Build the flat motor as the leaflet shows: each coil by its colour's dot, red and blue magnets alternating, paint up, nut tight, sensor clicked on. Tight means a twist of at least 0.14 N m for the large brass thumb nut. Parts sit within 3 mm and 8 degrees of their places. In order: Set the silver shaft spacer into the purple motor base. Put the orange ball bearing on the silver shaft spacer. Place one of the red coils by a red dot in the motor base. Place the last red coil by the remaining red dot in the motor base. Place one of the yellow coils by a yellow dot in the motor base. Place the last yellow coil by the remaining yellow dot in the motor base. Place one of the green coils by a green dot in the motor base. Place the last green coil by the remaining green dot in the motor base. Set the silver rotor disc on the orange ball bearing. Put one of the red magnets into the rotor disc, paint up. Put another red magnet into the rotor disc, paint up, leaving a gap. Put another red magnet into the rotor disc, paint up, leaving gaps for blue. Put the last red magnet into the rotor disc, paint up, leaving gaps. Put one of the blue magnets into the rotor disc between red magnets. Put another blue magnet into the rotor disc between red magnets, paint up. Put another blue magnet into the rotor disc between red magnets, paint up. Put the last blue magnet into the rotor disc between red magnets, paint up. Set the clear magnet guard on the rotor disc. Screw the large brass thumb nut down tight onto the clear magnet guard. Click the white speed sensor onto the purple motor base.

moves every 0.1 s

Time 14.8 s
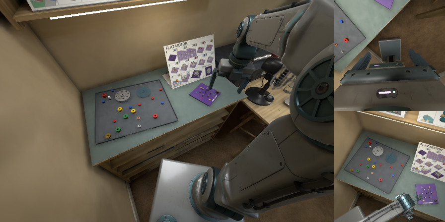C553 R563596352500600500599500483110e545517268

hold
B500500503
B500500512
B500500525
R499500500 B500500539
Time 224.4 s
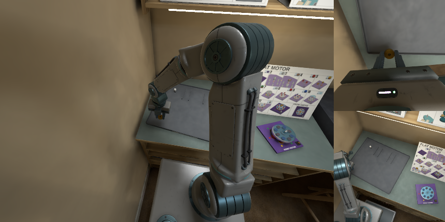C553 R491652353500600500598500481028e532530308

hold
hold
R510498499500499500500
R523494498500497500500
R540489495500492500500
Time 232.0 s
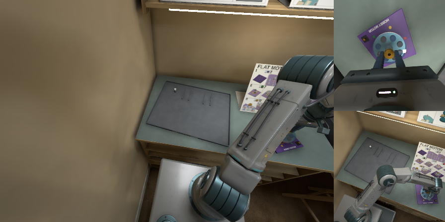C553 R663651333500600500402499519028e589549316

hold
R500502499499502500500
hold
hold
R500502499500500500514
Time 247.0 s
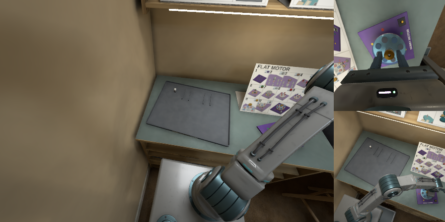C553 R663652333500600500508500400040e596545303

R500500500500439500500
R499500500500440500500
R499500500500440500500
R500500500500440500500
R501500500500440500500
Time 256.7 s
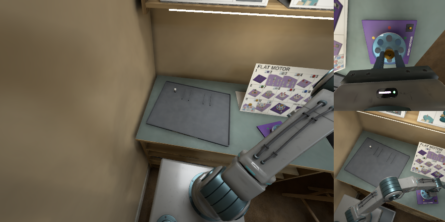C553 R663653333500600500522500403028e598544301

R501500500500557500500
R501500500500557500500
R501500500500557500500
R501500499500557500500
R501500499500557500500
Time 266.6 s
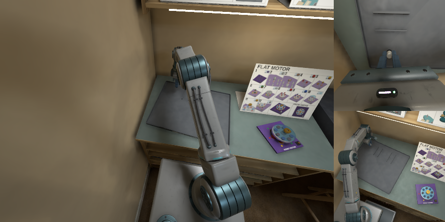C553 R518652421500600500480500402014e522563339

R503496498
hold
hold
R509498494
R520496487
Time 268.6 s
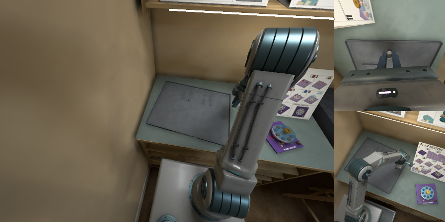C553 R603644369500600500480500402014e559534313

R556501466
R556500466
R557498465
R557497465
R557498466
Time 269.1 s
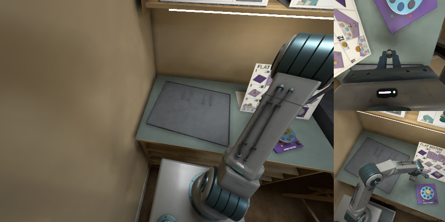C553 R632644352500600500480500402014e573535309

R557500467
R557501466
R557501465
R556500464
R554500465
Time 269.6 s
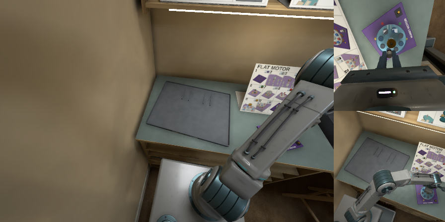C553 R661644334500600500480500402014e590542306

R551502466
R543506471
R534512478
R521519488
R509524495
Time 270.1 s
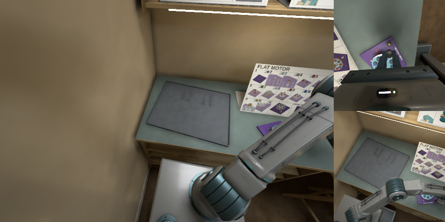C553 R682648321500600500480500402014e605551302

R502523499
R500519500
R500513501
R500509501
R500505501
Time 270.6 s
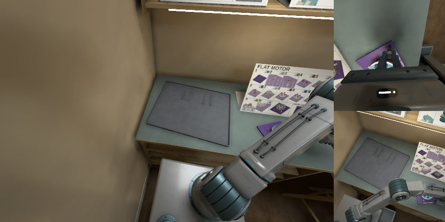C553 R682657321500600500480500402014e607555303

R500504500
hold
R500502500
hold
hold
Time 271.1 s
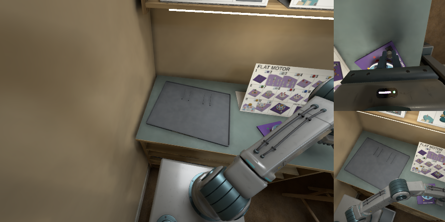C553 R682659321500600500480500402014e608556303

hold
R499501500
R499503501
R499505501
R499507500
R499507500
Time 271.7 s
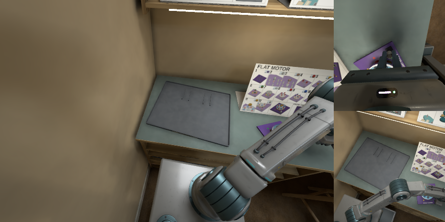C553 R682661321501600500480500402014e608557304

R500507500
R500506501
R500504500
hold
R499502501
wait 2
R499500501
R499499501
R499498500
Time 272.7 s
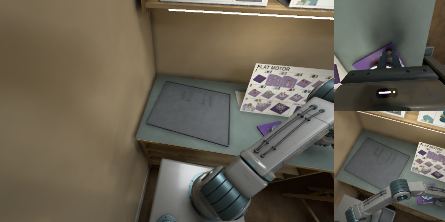C553 R682663321501600500480500402014e609558304

hold
R499497500
hold
hold
R500499501
R500500501500500500514
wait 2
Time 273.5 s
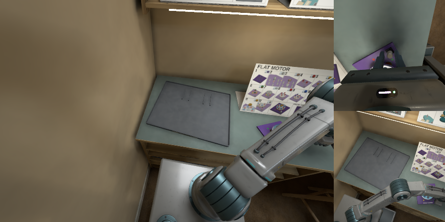C553 R682663321501600500480500402028e609558304

R500500500
hold
hold
R500490500
R500478500
R500464500
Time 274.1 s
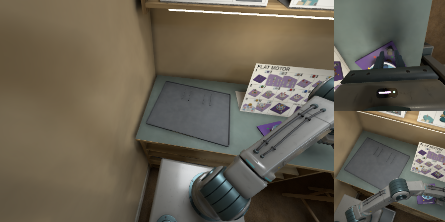C553 R682657321501600500480500402028e608556304

R499456499500498501540
R497454498500493501540
R493457495500488500540
R479460490500481500519
R463462484500477500500
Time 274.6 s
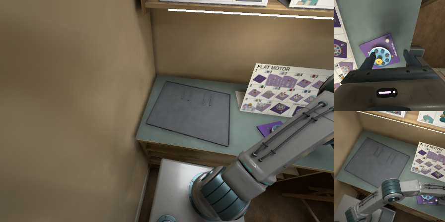C553 R676635318500600500501500400080e599544298

R454467480500477500500
R454473479500479500500
R462480483499484501500
R469485488499489501500
R479490492500494501500
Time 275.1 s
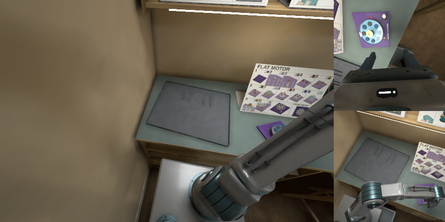C553 R657623310501600500530500405080e582528286

R487493495500497501500
hold
hold
R500500500
hold
hold
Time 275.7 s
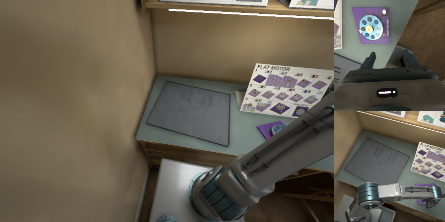C553 R655622309500600500532500405080e579526284

hold
R500500500500499500500
hold
hold
hold
hold
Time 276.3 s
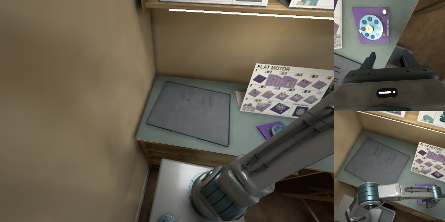C553 R655622309500600500532500405080e579526284

hold
hold
hold
hold
hold
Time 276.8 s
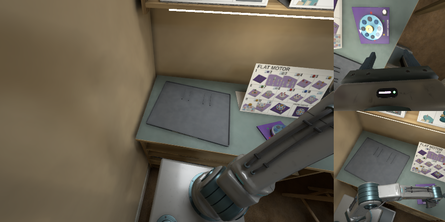C553 R655622309500600500532500405080e579526284

done
